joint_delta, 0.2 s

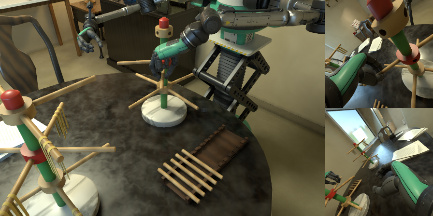R joints 63 50 -52 58 145 -57 -7, 638 -249 220, -11 96 -27, 99 11 1, 30, tips 15 24 124, 24 69 126, 6 69 125, -10 40 67, -21 39 59. L joints 111 55 -102 96 100 -43 -6, 595 154 244, 12 -8 -99, -70 70 -14, 8, tips 15 -36 125, 23 -59 125, 6 -58 126, -10 -43 56, -22 -41 51. Torso joints 232. Base. Camera 1019 674 627, -50 -61 -61, -78 63 0

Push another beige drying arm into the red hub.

R500500500500500500500499t500500500i500499500m500500500r500500500l500501500 L506502496518481502530492t501491498i500505498m500505498r500501500l500500500 B500500500
